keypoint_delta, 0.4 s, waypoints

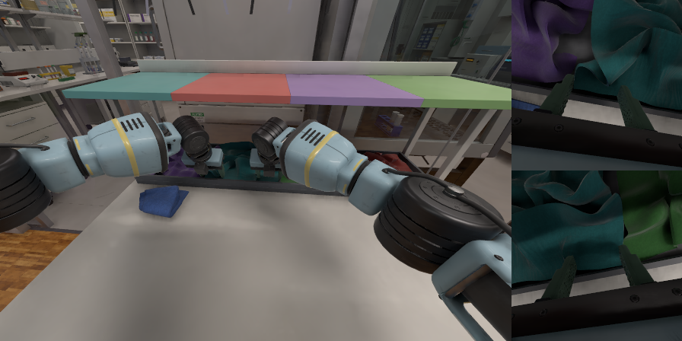R 46 371 498, 5 88 46, 99 0 -10, 61. L -151 374 510, 4 89 45, 99 0 -10, 63. Base. Head 6 35. Camera 1226, 0 58 82, 100 0 0

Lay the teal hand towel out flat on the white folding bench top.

R501511508502506487494506489 L501509514494510476502510476 B500500500
